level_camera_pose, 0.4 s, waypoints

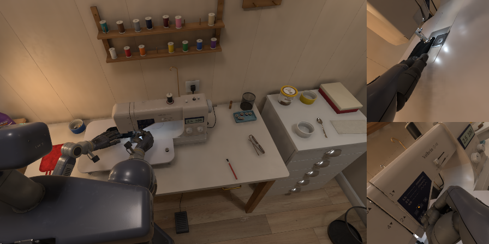R -254 837 641, -46 24 85, 88 0 48, 0, tips 21 44 80, 18 47 124, 6 43 74, -10 40 66, -22 38 60. L -447 953 607, 4 99 17, -55 16 -82, 29, tips 56 -104 74, 26 -144 97, 4 -153 102, -18 -145 98, -40 -123 85. Base. Camera 1749, -3 77 64, 100 4 0
R437709410454524585588500548000t500500500i500500500m500500500r500500500l500500500 L388738402504599517445516418029t500500500i500500500m500500500r500500500l500500500 B500500500

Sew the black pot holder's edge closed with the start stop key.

R436709410454525585588500548000i500501501 L388739402503599515445514418026m499505506
